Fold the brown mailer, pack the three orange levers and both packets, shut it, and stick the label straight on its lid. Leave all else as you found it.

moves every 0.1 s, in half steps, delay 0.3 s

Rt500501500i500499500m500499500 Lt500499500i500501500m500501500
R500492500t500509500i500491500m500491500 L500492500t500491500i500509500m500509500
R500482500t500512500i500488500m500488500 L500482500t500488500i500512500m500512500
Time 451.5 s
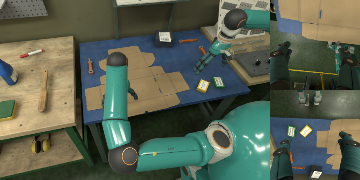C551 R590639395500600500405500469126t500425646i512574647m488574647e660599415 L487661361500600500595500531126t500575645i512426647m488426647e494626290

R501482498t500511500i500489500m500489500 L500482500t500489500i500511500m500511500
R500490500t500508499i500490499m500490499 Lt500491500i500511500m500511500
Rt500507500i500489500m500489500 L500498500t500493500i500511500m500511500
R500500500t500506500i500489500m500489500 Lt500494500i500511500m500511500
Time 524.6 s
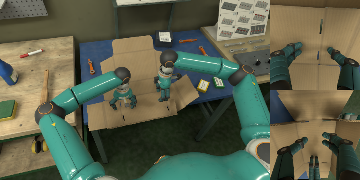C551 R535676381500600501525500403039t500471646i512528647m488528647e608626368 L488689372501600501403501475070t500543645i512458646m488454646e430630325

R499540502 L495520496
R499526502 L495504491
L493486487498502503500
L494468488t500501500i500499500
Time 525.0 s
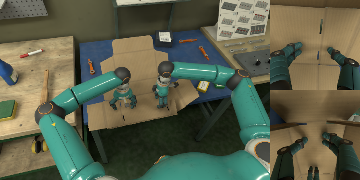C551 R535689381500600501525501403039t500471646i512528647m488528647e609632368 L488689372501600501403501475070t500543645i512458646m488454646e430630325

L496460492500500500500
L498474496
hold
Ri500500502m500500502 L498500503
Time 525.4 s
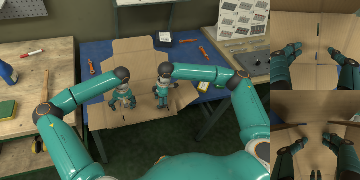C551 R535689381500600501525501403039t500471645i512528646m488528646e609633368 L487686370500600500403500475071t500544645i512456647m488456646e429628324

hold
Rt500499500
hold
L499504504
L498504506
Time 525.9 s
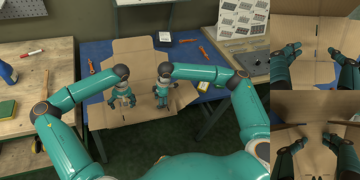C551 R535689381500600500525500403039t500471645i512528646m488528646e608633368 L486682369500600500403500475072t500545645i512456646m488456646e429627323

Ri500501502m500501502
hold
hold
Rt500500501 L470496490498478493500t500492500i500508500m500508500
L441488475495454486500t500488500i500512500m500512500e445490447
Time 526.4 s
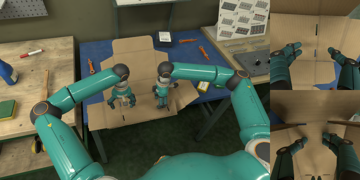C551 R535689381500600500525500403039t500471645i512527646m488527646e608633368 L486682369500600500403500475072t500545645i512456646m488456646e429627323

L428484470497444485500t500488500i500512500m500512500e434484429
Ri500501502m500501502 L432486468497444485500e440488426
L432486470496444482500t500493499i500505499m500505499e444484419
Rt500499500 L433488469493444482500t500498500i500502500m500503500
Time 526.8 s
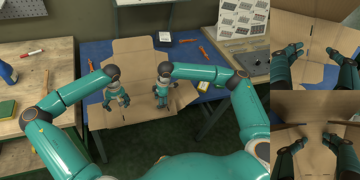C551 R535689381500600500525500403039t500471646i512528647m488528647e608633368 L479680365506600499411505455057t500537645i512463646m488463646e423626318

Ri500502502 L437488467495444484500t500498500i500502500
L444494462495444484500t500489498i500509499m500510499
Rm500502501 L460500454495442484500t500499501i500502501m500502501
L477506447495440481500t500493499i500505500m500506499
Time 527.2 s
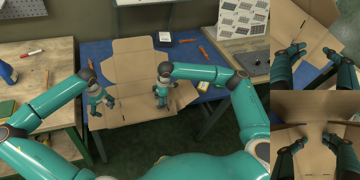C551 R535689381500600500525500403039t500471646i512527647m488527647e608633368 L465677358518598501438512422044t500530645i512469646m488469646e411623301

Ri500502501 L497514442495440481500t500504501i500499501m500498501
L509522439495440484500
Ri500503501 L521530443495444484500t500504501
Rt500499500m500502501 L530536455495452486500i500499500
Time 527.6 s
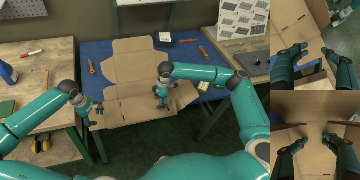C551 R535689381500600500525500403039t500471646i512527647m488527647e608633368 L458677347529595509479515403034t500525645i512473646m488474646e404618281

L544538479497472490500
L558534504498490496500
L567522518e502534567
L566508523500500500500e506530570
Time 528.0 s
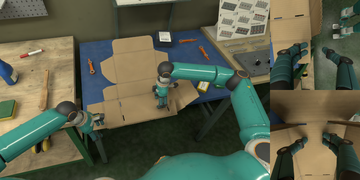C551 R535689381500600500525500403039t500471645i512528646m488528646e608633368 L465684336533592519519513403039t500528645i512473647m488473647e402615267

Ri500502502m500502502 L530502533e508520549
L494500544502504501500
L484494551505514504500
L493488552509526505500
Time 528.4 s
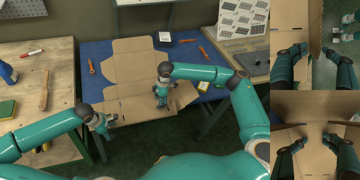C551 R535689381500600500525500403039t500471645i512528646m488528646e608633368 L477687339534592519520512403039t500529646i512472646m488473647e403620278

L505482552510534507500
L515478549509538512500
L525478547506540515500
Ri500503502 L533482543504538518500
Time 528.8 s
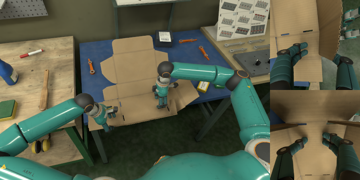C551 R535689381500600500525500403039t500471645i512528646m488528646e608633368 L475685350534592518507517402039t500529646i512472646m488473647e404623285

L542486537501538518500
Rm500503502 L546490533501538518500
L550496526499538517500e548498572
L554498519498538516500e552494567
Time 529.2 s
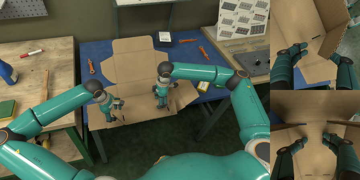C551 R535689381500600500525500403039t500471645i512528646m488528646e608633368 L480680359527595513476520405040t500530646i512472646m488473647e409625299

Rt500498501 L554502511497538513500t500498499
L554504506496538512500
Ri500503502 L552512497496536512500
L553514493496536512500
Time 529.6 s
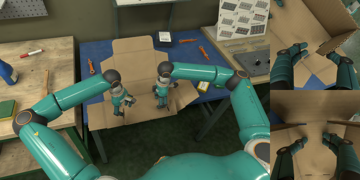C551 R535689381500600500525500403040t500471645i512528646m488528647e608633368 L493679363517598504444513418040t500530646i512472646m488473647e423625318

L549516485494536511500
L547518478494536508500
L540520470498532503500t500499500
L532520469500526500500
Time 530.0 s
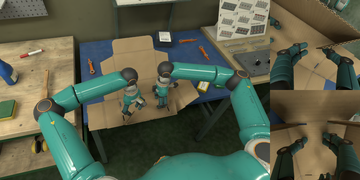C551 R535689381500600500525500403040t500471646i512528647m488528647e608633368 L503681362510599498426506433039t500529645i512472646m488473647e431626325

L517514481500514500500
hold
Rt500499500 L503506500t500499501
hold
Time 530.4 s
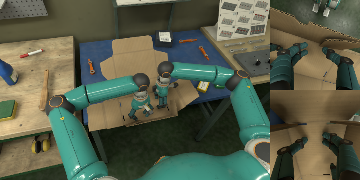C551 R535689381500600500525500403040t500471646i512528647m488528647e608633368 L510685355506600495413503452039t500529645i512472646m488473647e438628331

hold
hold
L489466517505522494500t500498500
L477430533512546491500e476462482
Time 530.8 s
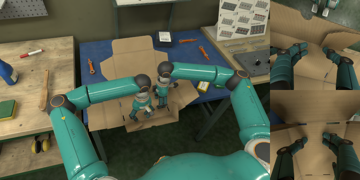C551 R535689381500600500525500403040t500471646i512528647m488528647e608633368 L511685355506600495412502452040t500530646i512472646m488473647e439628331

L462418536516556489500
L454430530514558488500t500500499
L446442527513558490500t500501500
L442448529515558491500t500501500
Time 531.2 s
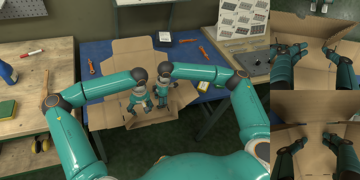C551 R535689381500600500525500403040t500471646i512528647m488528647e608633368 L507673360510599500403510478038t500528646i512472646m488473647e435622328

L433464534515558491500
L423484541513558490500
L409504549512556491500
Rm500502502 L404518552513554493500
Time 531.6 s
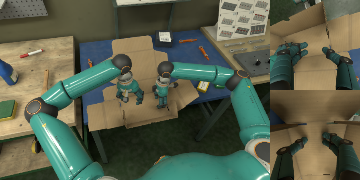C551 R535689381500600500525500403040t500471646i512528647m488528647e608633368 L497662365518598504403517516039t500529646i512472646m488473647e428620322

Rt500501500 L403522554515554491500e474520472
Rt500501500 L403524554515556491500e483516482
L404530552515556491500
R502526501 L416540547515556491500
